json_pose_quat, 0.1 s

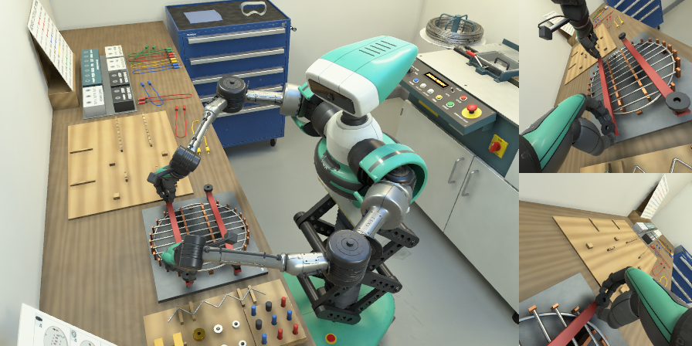R 598 -147 63, 1 1 -100, 40 -92 0, 22, tips 15 29 124, 24 66 125, 6 66 125, -10 43 56, -22 42 51. L 606 173 66, 0 1 -100, -17 98 1, 21, tips 16 -30 124, 24 -65 124, 7 -66 125, -10 -43 56, -22 -41 51. Base. Camera 689 890 965, -28 -73 -63, -94 35 1
{"right": {"position": [0.598, -0.147, 0.063], "rotation": [0.004, -0.979, -0.203, -0.009], "gripper": 0.022, "thumb": [0.015, 0.029, 0.124], "index": [0.024, 0.066, 0.125], "middle": [0.006, 0.066, 0.125], "ring": [-0.010, 0.043, 0.056], "little": [-0.022, 0.042, 0.051]}, "left": {"position": [0.606, 0.173, 0.066], "rotation": [0.002, -0.087, 0.996, 0.003], "gripper": 0.021, "thumb": [0.016, -0.030, 0.124], "index": [0.024, -0.065, 0.124], "middle": [0.007, -0.066, 0.125], "ring": [-0.010, -0.043, 0.056], "little": [-0.022, -0.041, 0.051]}, "base": [0.000, 0.000, 0.000]}

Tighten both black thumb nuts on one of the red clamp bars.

{"right": {"position": [0.598, -0.148, 0.063], "rotation": [0.000, -1.000, 0.010, -0.003], "gripper": 0.008, "thumb": [0.015, 0.028, 0.124], "index": [0.025, 0.066, 0.125], "middle": [0.006, 0.067, 0.125], "little": [-0.021, 0.042, 0.051]}, "left": {"position": [0.607, 0.174, 0.066], "rotation": [0.002, 0.131, 0.991, 0.003], "gripper": 0.007, "thumb": [0.017, -0.030, 0.124], "index": [0.023, -0.065, 0.124], "middle": [0.006, -0.066, 0.125], "ring": [-0.010, -0.043, 0.055], "little": [-0.021, -0.041, 0.051]}}
